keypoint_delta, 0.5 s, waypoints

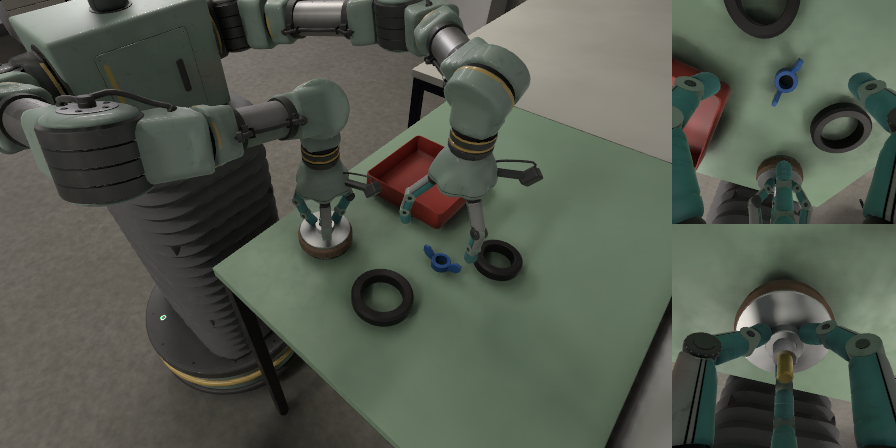R -36 532 499, 0 100 0, -81 0 -58, 30, tips 0 -21 146, 20 12 145, -21 13 146. L 170 472 437, 0 100 0, 27 0 -96, 122, tips 0 69 147, 59 -34 147, -60 -35 146. Camera 582, -2 73 68, 100 3 0

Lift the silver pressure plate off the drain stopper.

R500475500486499490512499509t500519491i479486487m523485487 L501500499500501497498501505t500500500i501500500m500500500
